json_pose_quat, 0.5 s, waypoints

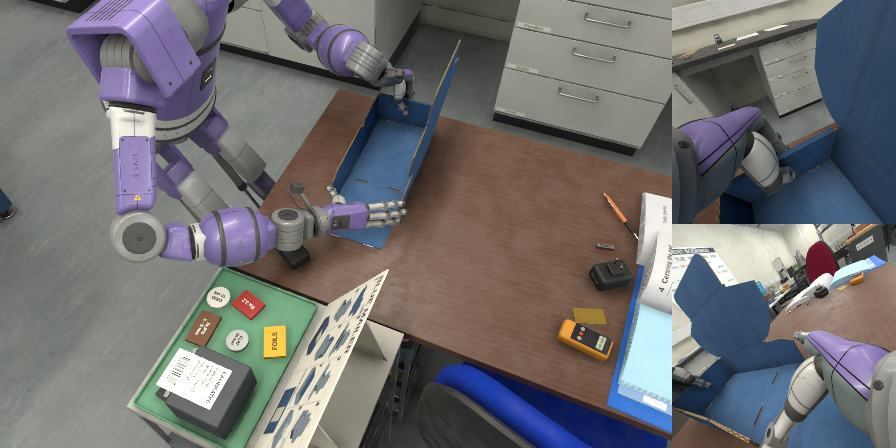R 430 -29 792, -12 91 -41, 99 13 0, 96, tips 13 -31 114, 27 142 99, 4 150 106, -17 142 101. L 419 290 792, 33 -6 -94, -5 -100 4, 4, tips 14 -26 122, 22 -45 124, 4 -44 124, -12 -44 120. Base. Camera 768 -765 1771, -29 52 -80, 90 44 -4
{"right": {"position": [0.430, -0.029, 0.792], "rotation": [0.409, -0.555, -0.629, -0.360], "gripper": 0.096, "thumb": [0.013, -0.031, 0.114], "index": [0.027, 0.142, 0.099], "middle": [0.004, 0.150, 0.106], "ring": [-0.017, 0.142, 0.101]}, "left": {"position": [0.419, 0.290, 0.792], "rotation": [0.025, 0.985, -0.023, 0.170], "gripper": 0.004, "thumb": [0.014, -0.026, 0.122], "index": [0.022, -0.045, 0.124], "middle": [0.004, -0.044, 0.124], "ring": [-0.012, -0.044, 0.120]}, "base": [0.000, 0.000, 0.000]}

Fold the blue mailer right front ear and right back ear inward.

{"right": {"position": [0.428, -0.007, 0.788], "rotation": [0.408, -0.555, -0.629, -0.360], "gripper": 0.095, "thumb": [0.008, -0.028, 0.114], "index": [0.027, 0.147, 0.093]}, "left": {"position": [0.420, 0.288, 0.790], "rotation": [0.025, 0.985, -0.024, 0.169], "gripper": 0.000, "thumb": [0.015, -0.050, 0.114], "index": [0.019, -0.032, 0.118], "middle": [0.005, -0.036, 0.119], "ring": [-0.011, -0.043, 0.119]}}
